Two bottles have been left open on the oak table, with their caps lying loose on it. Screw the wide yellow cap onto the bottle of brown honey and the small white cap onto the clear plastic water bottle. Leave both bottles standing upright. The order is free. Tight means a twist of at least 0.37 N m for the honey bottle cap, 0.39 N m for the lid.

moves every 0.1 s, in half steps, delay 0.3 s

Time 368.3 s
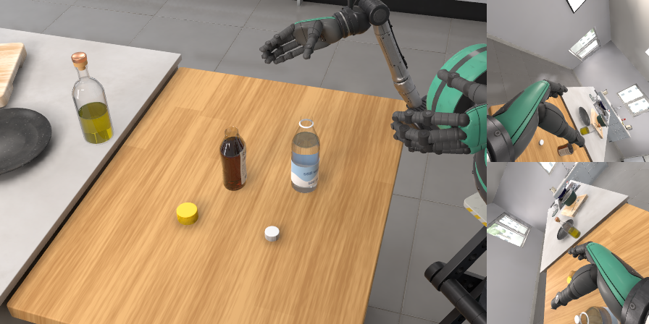C542 R515681541441516421425525561096t515488623i521606624m504606625r487607622l472604602e601743558 L558635433427510568567488573096t515512623i521394624m504394625r487393622l472396602e619674350

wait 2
Ri501500500r500489501l500498501
Ri502500500m501500500r500458494l502476507
Ri502500500m502500500r502437467l506446496
Rr503450448l507440468
Rl505462455
Rl501489465
Rl500500486
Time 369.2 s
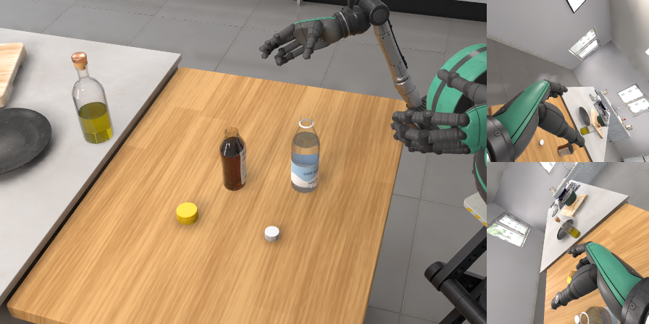C542 R515681541441516421425525561096t515488623i523605624m506606625r489543590l477549597e601743558 L558635433427510568567488573096t515512623i521394624m504394625r487393622l472396602e619674350

Ri500498501r500501495l500501494 Lr500501500
R499502496502498499500t500506501i500491501m500494500 L498506501500502500500t500496501i500505501m500505500r500505500l500503502
R498506488506496500500t500511501i500486501m500488500 L498516501498506501500r500505500
R492512475514494499500t500512501i501488500m500488500 L493534498496514500500t500496501m500505500r500504500l500503502
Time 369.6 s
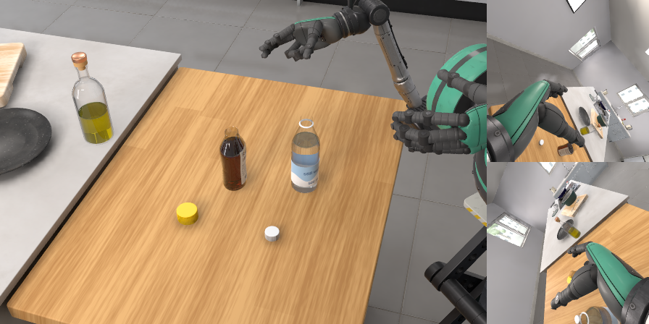C542 R515681541441516421425525561096t515488623i523605624m506606625r490539570l478538562e601743558 L558635433427510568567488573096t515512623i521394624m504394625r487393622l472396602e619674350

R489518459522490496500t500513500i501490500m500488500 L489550498494522500500t500494501i500503500m500500501
R485522446528484494500t500512500i500489500m500488500 L485564499492526501500t500499500i500501500m500501500
R483526440530482495500t500512500i500496500m501488500 L485570499492528501500i500499500
R481528441533482496500t500506500i500496500m501495500 L483572500492528501500
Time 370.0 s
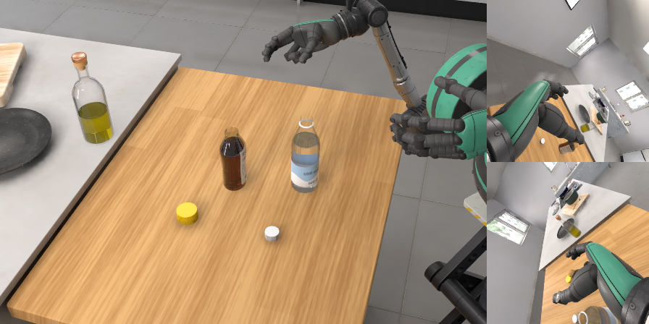C542 R514683537444522420423522560078t515500624i524591625m506594625r490540566l479539560e601742559 L557641434433512573572490568093t515508624i521400625m504399625r488399622l472399604e623682347

R481528441533484496500t500504500i500497500m500496500 L483570500492528501500
R482528438532484494500t500508499i500494499m500496499r500500499l500501499 L484570502489530500500
R482528438532482494500t500501500i500498500m500498500r500500499l500501500 L484572502489530500500
R482528438532482494500t500509499i500495499m500495499l500500499 L484572502491528499500
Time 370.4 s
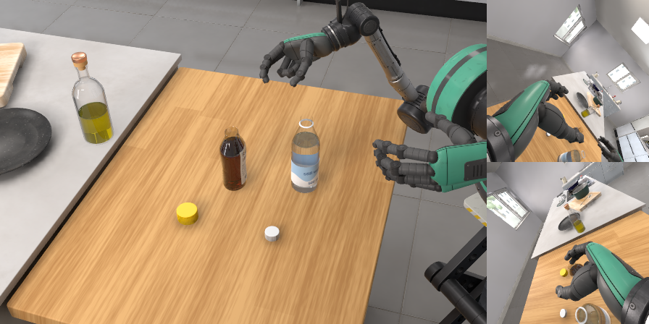C542 R510690524456543421416512553056t515512624i524583626m507582625r490540566l479539560e599736565 L555656434449516585585494552092t515507624i521399625m504400625r488399622l472399604e632696343

R482528436533482496500t500497500i500501500m500501500r500500501l501500500 L484572502492528501500
R482528436533482496500 L484572502492530501500
R482528436532484494500 L484572502491530499500
R482528436530484495500 L484570504489528500500
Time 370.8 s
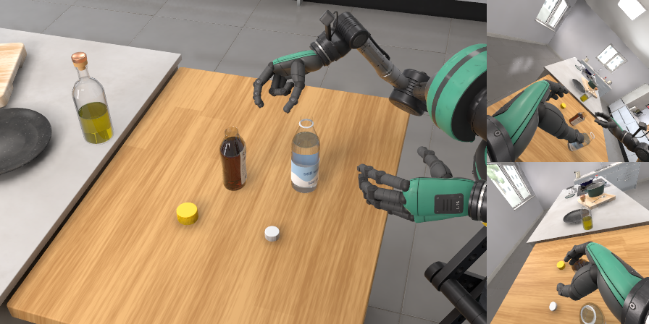C542 R507697511469563429410504543044t515518624i524577625m506578625r490540566l478539559e591726571 L552672435469522592594497533092t515507624i521399625m504400625r488399622l472399604e640703343

R482528436531482497500 L484570504490530502500
R482528438533482496500 L484570504490530502500
R482530438533484496500 L484568504492528501500
R486534443531484497500 L489554504494522500500
